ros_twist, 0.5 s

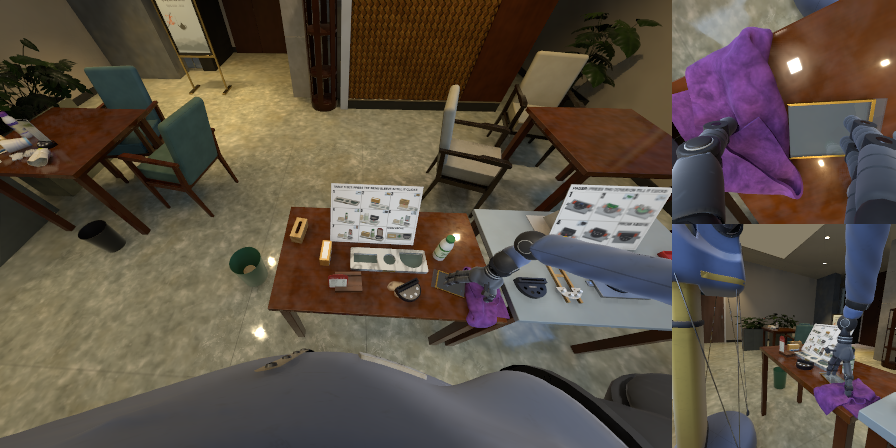R 519 -545 793, 0 1 -100, 43 90 1, 143, tips 0 -76 182, 15 89 178, -15 90 178. Base. Camera 128 -4 1741, 60 5 -80, 8 -100 -1

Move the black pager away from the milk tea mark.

twist: {linear: {x: -0.004, y: -0.007, z: 0.081}, angular: {x: -0.08, y: 0.03, z: 0.00}}
gripper: {position: 0.152}
thumb: {thumb_x: 0.000, thumb_y: -0.042, thumb_z: -0.012}
index: {index_x: 0.000, index_y: 0.005, index_z: -0.001}
middle: {middle_x: 0.000, middle_y: 0.002, middle_z: 0.000}
cmd_vel: {linear: {x: 0.000, y: 0.000}, angular: {z: 0.000}}
